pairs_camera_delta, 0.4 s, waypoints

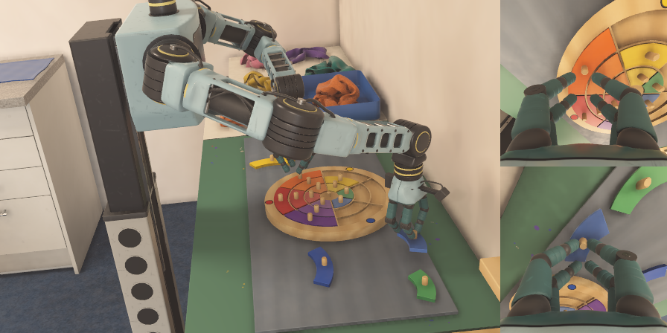R 348 137 1289, 10 89 45, -69 39 -61, 9, tips 19 -13 131, 19 12 131, -19 9 130, -19 -10 130. L 125 -3 1587, 11 91 41, 87 11 -48, 21, tips 19 19 131, 19 -19 131, -19 -18 131, -19 18 131. Base. Camera 812, -10 -89 -45

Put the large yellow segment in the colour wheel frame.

R: position x=-29 y=-46 z=+38 rotation rx=-0.2 ry=+19.4 rz=+7.3 grip=-9 thumb thumb_x=+0 thumb_y=+4 thumb_z=-1 index index_x=+0 index_y=-7 index_z=-2 middle middle_x=+0 middle_y=-3 middle_z=-1 ring ring_x=+0 ring_y=+3 ring_z=-1 | L: position x=-16 y=-29 z=+47 rotation rx=-3.0 ry=-27.6 rz=-12.9 grip=+2 thumb thumb_x=+0 thumb_y=+1 thumb_z=-1 index index_x=+0 index_y=-1 index_z=-1 middle middle_x=+0 middle_y=-2 middle_z=+0 ring ring_x=+0 ring_y=+2 ring_z=+0 | base forward=+0 left=+0 turn_left=+0.0
